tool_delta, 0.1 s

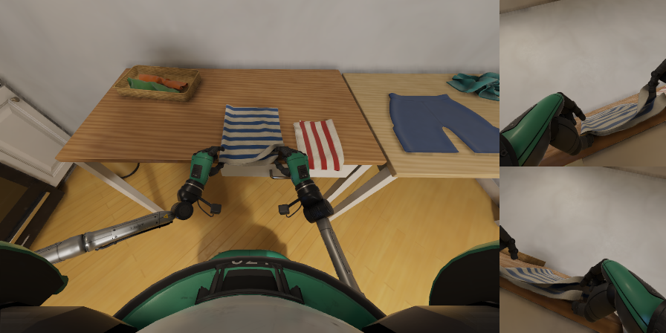R 97 472 349, -42 51 75, 0 -83 56, 18, tips 15 22 125, 15 68 125, 6 44 75, -10 40 66, -22 39 60. L -97 472 351, 42 51 75, 0 83 -56, 17, tips 15 -24 125, 15 -68 126, 6 -43 74, -10 -40 66, -21 -39 60. Base. Head 0 52. Camera 1317, 0 84 54, 100 0 0

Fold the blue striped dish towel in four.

R499505503500500500487t500506499i500499500m500500500r500500499l501500500 L498495503500500500497t500498500i500499500m500500500r500500500l500500499 B500500500 E500500
